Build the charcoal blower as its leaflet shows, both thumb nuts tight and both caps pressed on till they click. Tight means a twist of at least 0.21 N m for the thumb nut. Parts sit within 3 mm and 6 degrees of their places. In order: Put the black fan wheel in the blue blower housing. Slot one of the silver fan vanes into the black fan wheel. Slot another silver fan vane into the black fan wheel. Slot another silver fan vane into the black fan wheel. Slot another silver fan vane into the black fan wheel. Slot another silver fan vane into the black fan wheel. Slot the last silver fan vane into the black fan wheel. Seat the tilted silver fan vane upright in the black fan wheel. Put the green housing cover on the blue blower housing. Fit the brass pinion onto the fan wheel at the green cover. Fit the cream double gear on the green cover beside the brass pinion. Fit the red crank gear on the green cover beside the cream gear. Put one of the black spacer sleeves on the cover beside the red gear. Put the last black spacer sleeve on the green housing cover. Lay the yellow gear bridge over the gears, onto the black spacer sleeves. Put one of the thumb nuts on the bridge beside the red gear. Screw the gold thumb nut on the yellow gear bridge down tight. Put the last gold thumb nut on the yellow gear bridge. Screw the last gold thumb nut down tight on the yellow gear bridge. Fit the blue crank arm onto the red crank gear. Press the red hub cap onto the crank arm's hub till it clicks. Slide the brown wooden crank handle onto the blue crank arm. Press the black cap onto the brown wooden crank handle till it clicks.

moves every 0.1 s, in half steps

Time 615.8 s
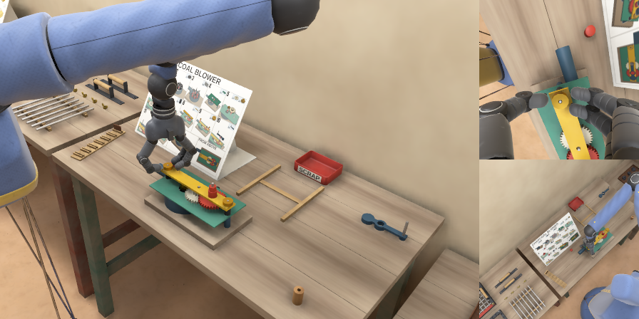C535 R455700522500600500587500549035t500471659i515528660m485528660e522560458

hold
hold
R499498501
hold
Rt500503500i500497500m500497500
Rt500504500i500495500m500495500
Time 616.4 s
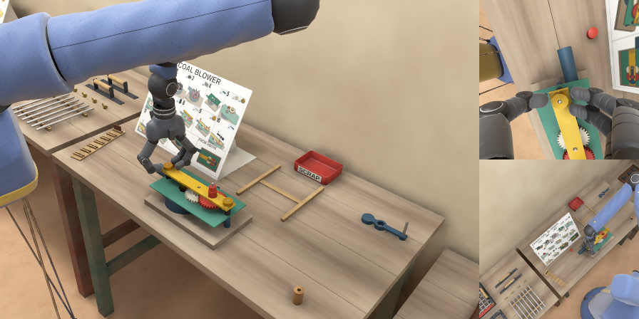C535 R456700522500600500586500551032t500472659i515527660m485527660e522559458

Rt500504500i500495500
Rt500503500i500495500m500495500
Rt500503500i500495500m500495500
Rt500503500i500495500m500495500
Rt500503500i500495500m500495500
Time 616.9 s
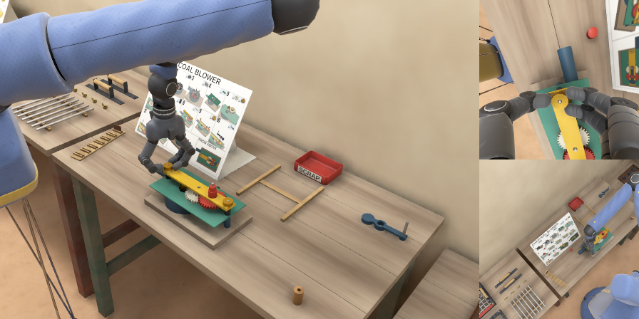C535 R456700522500600500586500551021t500476659i515520660m485520660e522559458

Rt500500499i500495500m500495500
R497498500500504500500i500499500m500499500
R497498500500532500500t500504498i500498498m500497498
R497498500500564500500t500509496i500494497m500494497
R497498500501582499500t500513494i500491495m500490495e505512493
